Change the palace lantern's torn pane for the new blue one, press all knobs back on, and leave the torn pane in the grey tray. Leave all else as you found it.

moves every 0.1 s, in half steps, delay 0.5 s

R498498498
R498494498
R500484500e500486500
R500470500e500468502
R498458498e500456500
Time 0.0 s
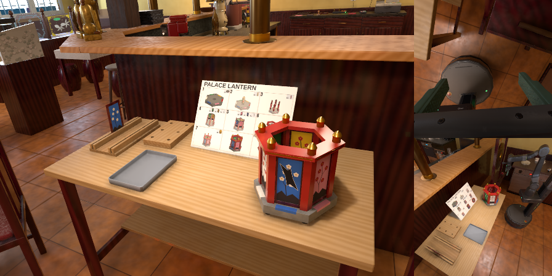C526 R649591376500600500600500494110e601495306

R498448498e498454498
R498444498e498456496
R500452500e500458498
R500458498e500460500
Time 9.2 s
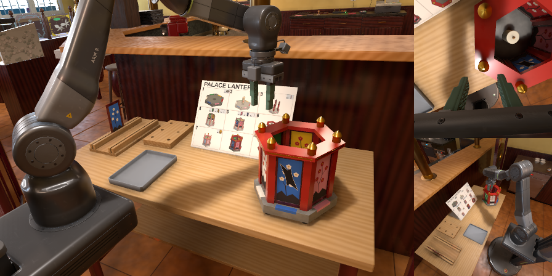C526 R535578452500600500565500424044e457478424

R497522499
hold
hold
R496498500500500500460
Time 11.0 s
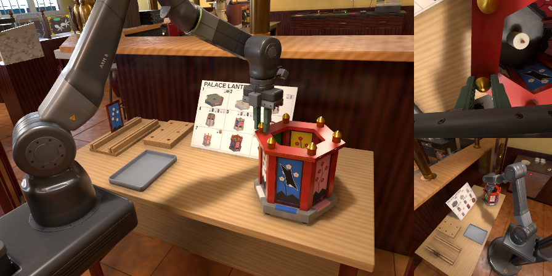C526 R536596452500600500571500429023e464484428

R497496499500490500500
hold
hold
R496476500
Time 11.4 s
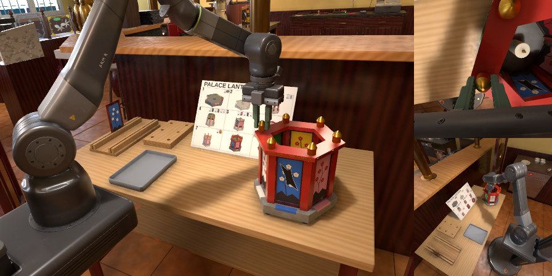C526 R536594452500600500586500450023e463483427

R495456502
R487452510
R477468521
R464504538
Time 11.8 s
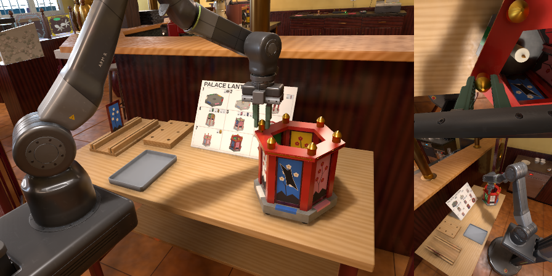C526 R536594452500600500590500456023e463483427

R456542548
R451564552
R449570553
R449572553
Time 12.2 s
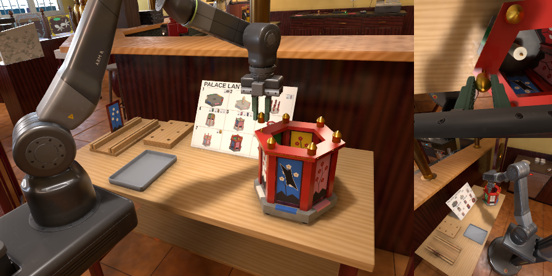C526 R535587453500600500589500455023e459481426

R449574553
R448574556
R448572556500500500500
R448572556
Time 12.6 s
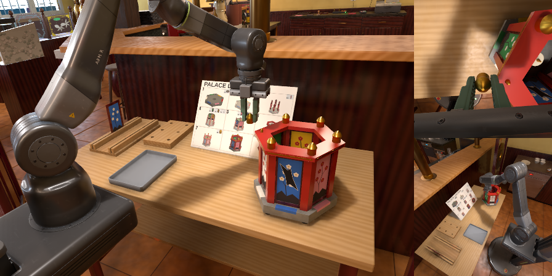C526 R527594462500600500590500455023e457482432

R450572555
R450572555
R449572553
R451574552
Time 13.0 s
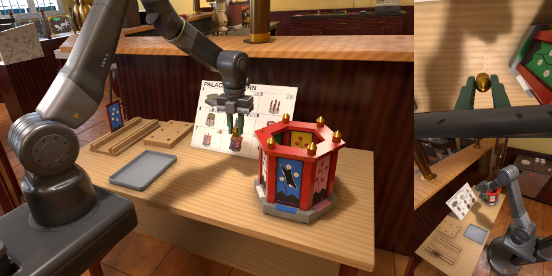C526 R515612476500600500589500455023e457489445

R456576548
R469578534
R482574519
R493556508
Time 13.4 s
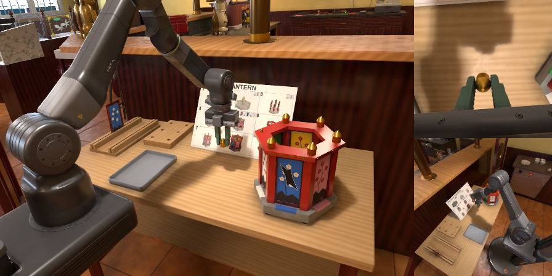C526 R506626487500600499589500455023e457496454

R496534500502500499521
R498514496
R499504498
hold
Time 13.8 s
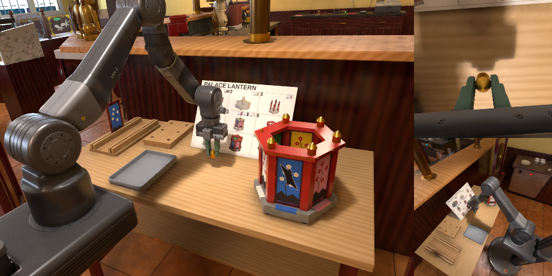C526 R497643497500600499589500455023e456507466

hold
hold
hold
hold
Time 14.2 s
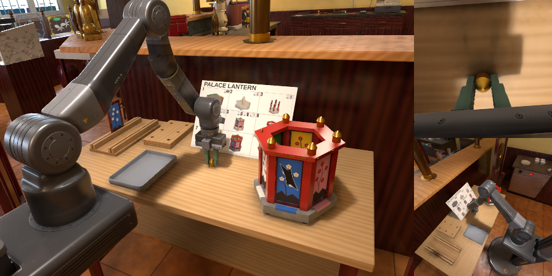C526 R496652498500600500589500455023e457513470

hold
hold
R501500497
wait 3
R499476498
R499450498500502500500
R501424497500506500500
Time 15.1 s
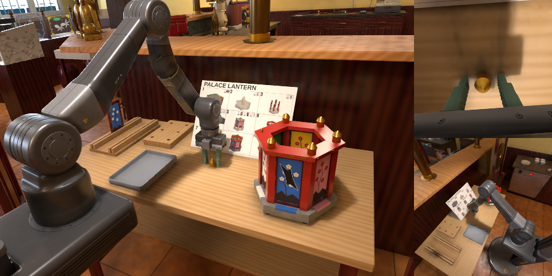C526 R496652497500600500589500455044e458513470

R505406496500508500500
R510396493500508500500
R514394492498510501500
R521394488498512501500
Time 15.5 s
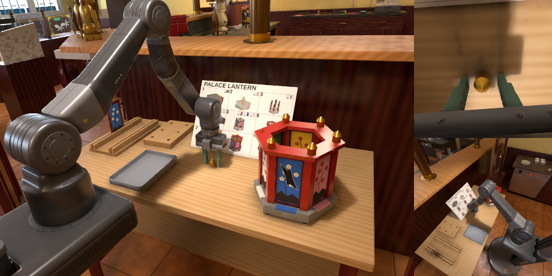C526 R496650497500600500589500455044e457512469

R530398484500512500500
R539402478500512500500
R546408475500512500500
R556416468500512500500
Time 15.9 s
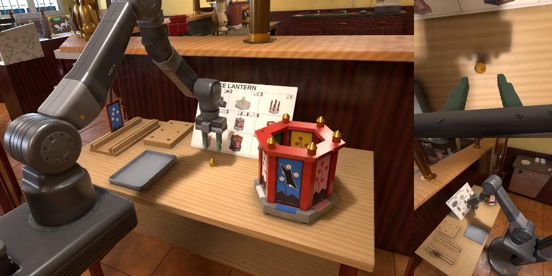C526 R497632497501600500587500451044e453499461

R563426465500512500500
R571438462498514501500
R578448459500514500500
R585458455500512500500
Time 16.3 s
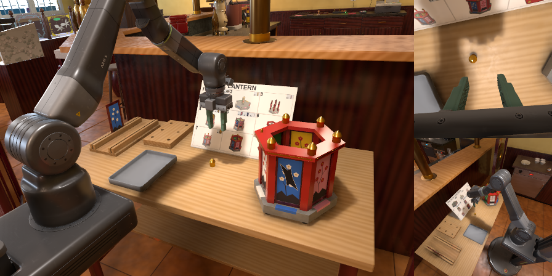C526 R505607493500600500582500442044e450487448

R589466454500512500500
R591478453499512498500
R590486451499510498500
R588490452500510500500
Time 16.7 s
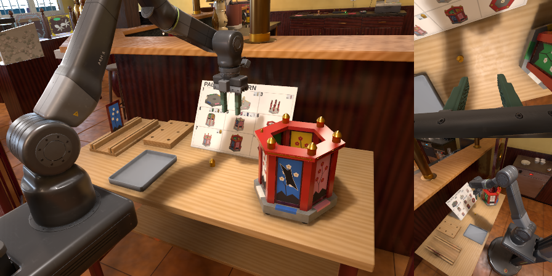C526 R520592486500600500576500435044e455485441

R585496455500508500500
R568500465499506498500
R546502475499504498500
R521498488
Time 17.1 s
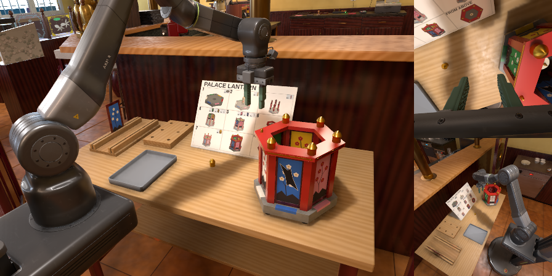C526 R537586477500600500570500429044e462488438

R505498496500502500500
hold
hold
hold
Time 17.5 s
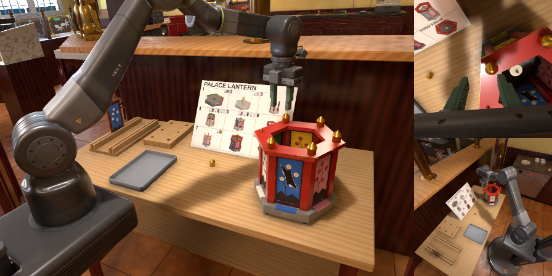C526 R556586467500600500566500425044e475497436

hold
R496498500
R494498501
hold
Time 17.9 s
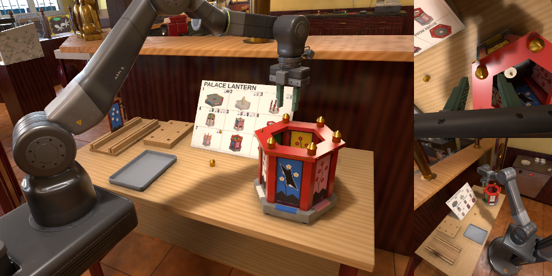C526 R558586466500600500565500424044e475498436

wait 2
R496518500
R496540500
R496548500
R496542500
R495524498
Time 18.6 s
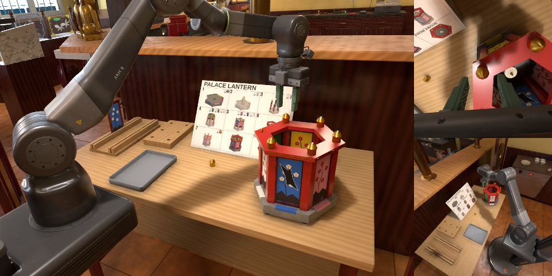C526 R558586466500600500565500424044e475498436

hold
hold
R498498501499500498460
R498498501500500500460
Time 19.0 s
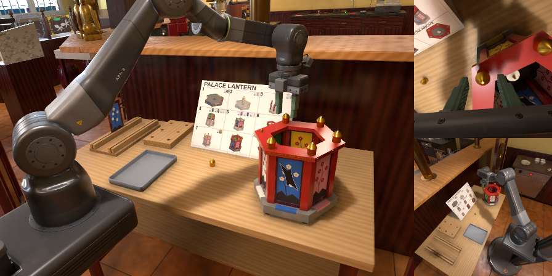C526 R557593467500600500565500424044e477500437

R497498499500500500460
hold
R497498499502500499472
hold
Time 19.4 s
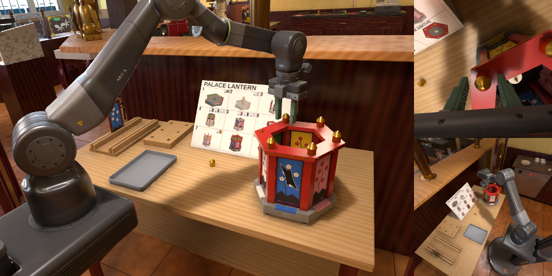C526 R557596466500600500565500424044e477500437

R497498499500498500500
R498496501500492500500
R498494501500484500500
R497492499500474500500
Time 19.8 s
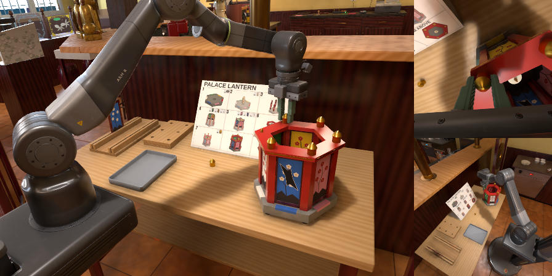C526 R557596466500600500565500424023e477500437

R497490499500466500500
R497486499500464500500
R497484499501464497500
R497492499500472500500
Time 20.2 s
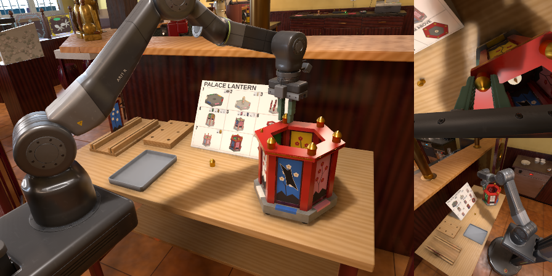C526 R557596466500600500567500425023e477501437

R497496499500480500500
hold
hold
hold
